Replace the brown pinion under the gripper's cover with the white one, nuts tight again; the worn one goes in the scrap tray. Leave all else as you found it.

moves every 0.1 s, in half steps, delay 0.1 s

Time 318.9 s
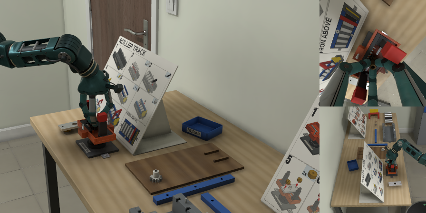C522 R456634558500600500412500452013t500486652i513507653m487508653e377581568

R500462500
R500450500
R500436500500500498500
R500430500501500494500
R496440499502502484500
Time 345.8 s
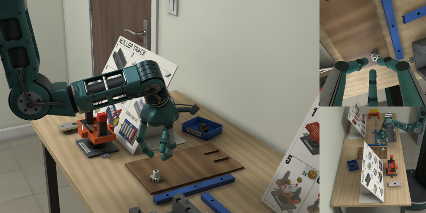C522 R503637508500600501459501409025t500479653i518510652m482510652e433585479

R498522498
R500508500
hold
hold
R498500500500496500500t500498500i502501500m498501500
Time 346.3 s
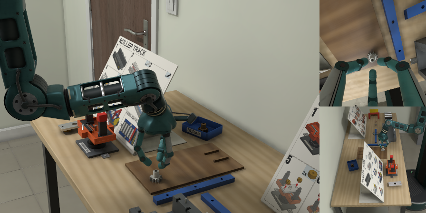C522 R502641507500600500459500409025t500479653i518510652m482510652e430586479

R500502502500490500500
R502504502500480500500
R502504502500474500500
R500504500500470500500
R500504500500468500500
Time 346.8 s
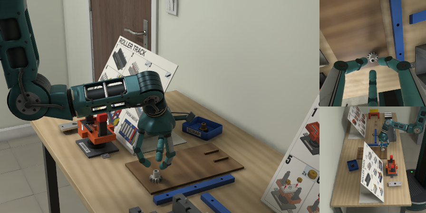C522 R502642507500600500473500404029t500477653i520511652m480511652e432585479

R500506500500470500500
R500508502500472500500
R500520502500482500500
R500530500500492502500
R500530500
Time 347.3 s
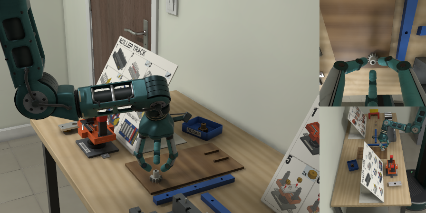C522 R502645507500600500495500400029t500477653i520512652m480511652e436585479

R500522500500500500500
R500512500
hold
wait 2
Rt500505500i496498500m504498500
hold
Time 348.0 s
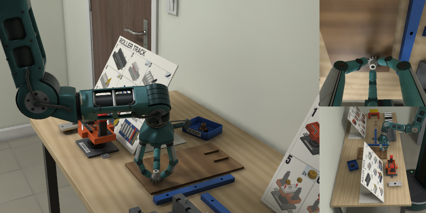C522 R502649507500600500495500400029t500477653i520512652m480511652e437585479

Rt500505500i496498500m504498500
Rt500505500i496498500m504497500
Rt500505500i496498500m504498500
Rt500505500i496498500m504497500
Ri496497500m505497500
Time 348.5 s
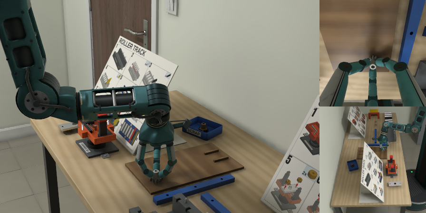C522 R502649507500600500495500400015t500485653i515508653m486508653e437585479

Rt500503498i497498498m503498498
Rt500504498i496497497m505497497
hold
Rt500503498
hold
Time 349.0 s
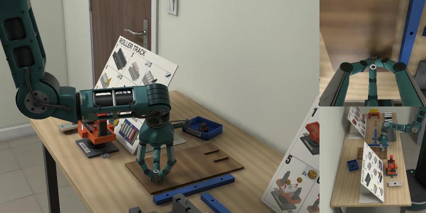C522 R502649507500600500495500400013t500487653i513508652m487508653e437585479

hold
hold
R500484500
R500464500
R500440500505506495500
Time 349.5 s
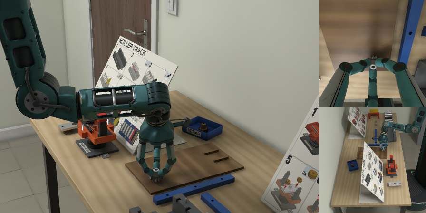C522 R502647507500600500495500400013t500487652i513508652m487508653e436585479

R500424498509514491500
R504422488514520486500
R511428477517524482500
R516442470519528482500
R521454465517528482500
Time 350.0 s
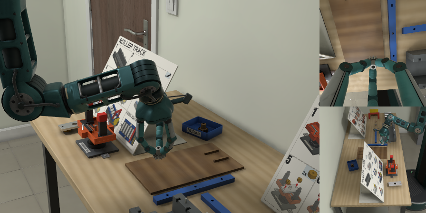C522 R504629505512599510481512403013t500487652i513508652m487508653e430586478

R524464463517528480500
R526468461517528480500
R526470461519528481500
R524470461519526481500
R524472463517526480500
